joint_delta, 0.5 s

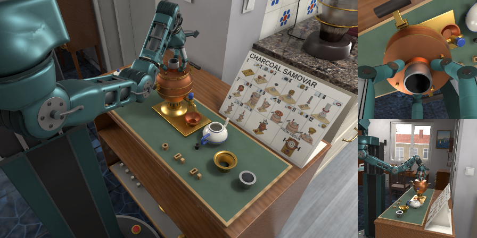R joints -115 58 71 9 -90 170, -191 538 248, 0 0 -100, 62 -79 0, 52, tips 0 -34 153, 30 17 152, -30 17 153. Torso joints 633. Base. Camera 526 -23 778, -57 47 -67, 63 77 0

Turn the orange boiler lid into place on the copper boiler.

R500508501500491501481t500518493i479487491m521488490 B500500500
